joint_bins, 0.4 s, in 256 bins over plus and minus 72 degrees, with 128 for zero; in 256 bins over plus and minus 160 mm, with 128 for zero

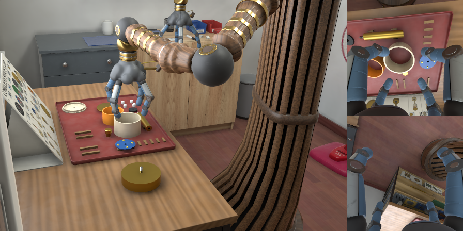R joints 105 105 -123 142 72 -58 -53, 297 -500 159, 0 0 -100, 0 100 0, 195, tips 0 -110 179, 109 0 179, 0 109 179, -109 0 179. L joints 59 65 -101 120 63 -94 29, 547 216 112, 0 1 -100, -83 55 0, 109, tips 0 65 178, 64 0 179, 0 -64 178, -64 0 178. Torso joints 423. Base. Camera 521 1506 681, -10 -90 -42, -100 9 4

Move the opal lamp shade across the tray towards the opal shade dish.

128 128 128 128 128 128 128 255 128 128 128 128 128 128 128 128 128 128 128 128 125 126 127 125 126 129 129 143 128 128 128 128 128 128 128 128 128 128 128 128 128 128 128 128
